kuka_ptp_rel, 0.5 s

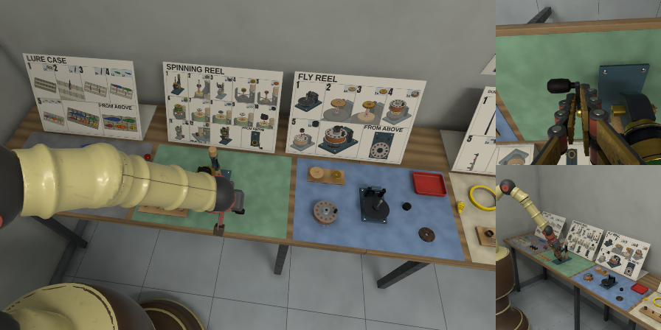R joints 63 6 46 94 43 23 -84, 353 -472 96, 36 -12 -93, 30 95 -1, 5. Torso joints 158. Base. Camera -58 -470 932, 54 -7 -84, -17 -99 -2

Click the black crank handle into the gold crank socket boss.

PTP_REL {A1 -0.55, A2 -0.27, A3 0.23, A4 0.34, A5 0.50, A6 -0.32, A7 0.30}
GRIP(0.0)
